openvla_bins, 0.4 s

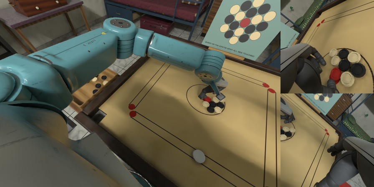R 398 120 251, 0 59 81, 67 -60 44, 96, tips 15 -12 123, 21 106 124, 4 106 125. L 307 11 516, -1 59 81, -92 31 -23, 26, tips 16 -19 106, 17 -75 108, 6 -44 74. Camera 1143, 0 -59 -81

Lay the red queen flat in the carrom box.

128 128 128 128 128 128 255 128 128 128 128 128 128 128 128 128 128 131 132 128 128 128 68 128 128 128 128 128 128 128 128 128
